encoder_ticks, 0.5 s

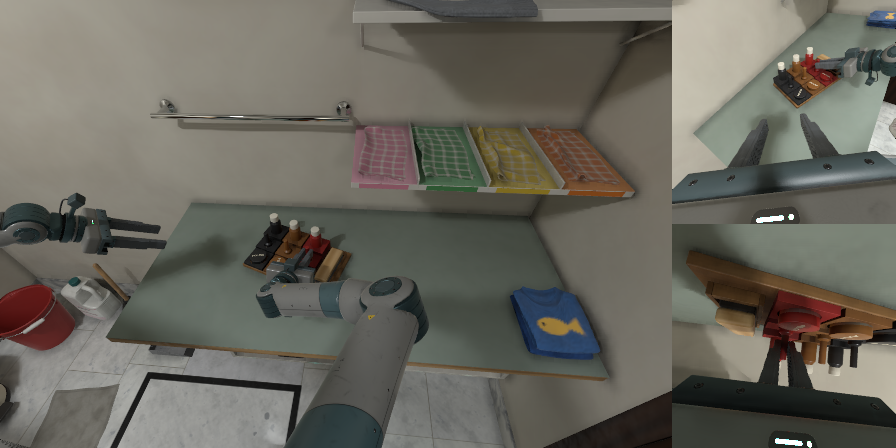R joints 75 11 -118 91 -1 -73 -65, 751 28 70, 91 11 -40, -12 99 0, 13. L joints 35 87 -48 125 76 -31 5, 561 380 220, 63 -43 -65, -57 -82 0, 60. Torso joints 720. Base. Camera 194 -301 834, 66 26 -71, 35 -94 -3
2897,2168,706,3085,2038,1222,1311,13,2443,3042,1500,3470,2912,1701,2109,60,720,0,0,2048

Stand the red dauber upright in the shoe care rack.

2896,2168,706,3083,2037,1224,1311,30,2443,3042,1500,3469,2912,1700,2109,60,720,0,0,2048
